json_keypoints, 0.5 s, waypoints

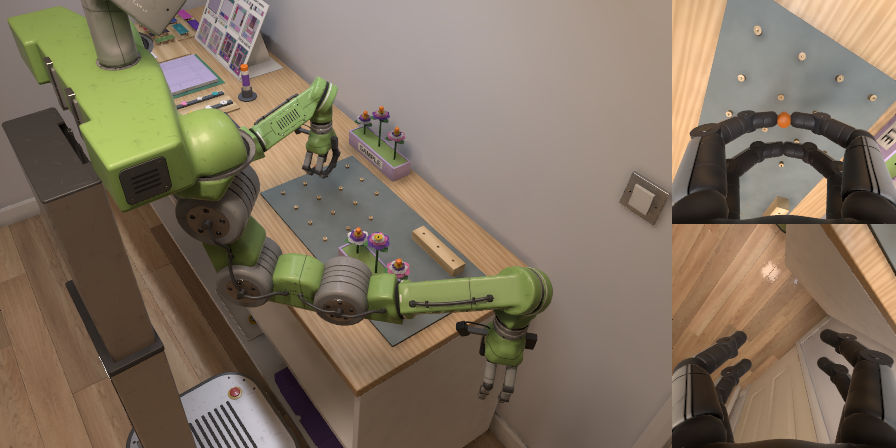R 444 -553 165, 0 1 -100, 71 70 0, 82, tips 19 -49 146, 18 49 146, -18 49 146, -18 -49 146. L 557 213 111, 0 0 -100, 91 40 0, 10, tips 19 12 130, 18 -13 131, -18 -6 130, -18 6 130. Base. Camera -178 -898 1180, 42 59 -69, 82 -57 0
{"right": {"points": [444.4, -554.0, 284.9, 407.5, -588.4, 164.7, 480.1, -517.3, 165.1], "thumb": [18.8, -49.0, 146.1], "index": [18.4, 48.6, 146.2], "middle": [-18.4, 48.6, 146.1], "ring": [-18.4, -48.7, 146.2]}, "left": {"points": [556.8, 213.0, 231.3, 570.9, 218.6, 111.3, 543.5, 206.5, 111.2], "thumb": [18.5, 12.5, 130.4], "index": [18.4, -13.5, 130.6], "middle": [-18.4, -5.9, 130.2], "ring": [-18.4, 5.9, 130.3]}, "base": [0.0, 0.0, 0.000]}

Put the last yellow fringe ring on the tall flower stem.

{"right": {"points": [444.4, -554.3, 285.9, 391.4, -604.7, 165.9, 496.4, -503.1, 165.9], "thumb": [18.9, -72.4, 147.4], "index": [18.4, 73.8, 146.8], "middle": [-18.4, 73.8, 146.7], "ring": [-18.4, -73.9, 146.8]}, "left": {"points": [557.0, 213.4, 231.1, 566.4, 216.9, 111.1, 548.1, 208.8, 111.1], "thumb": [18.5, 8.8, 128.3], "index": [18.4, -8.3, 128.4], "middle": [-18.4, -0.5, 127.5], "ring": [-18.4, 0.5, 127.6]}, "base": [0.2, 0.1, 0.000]}
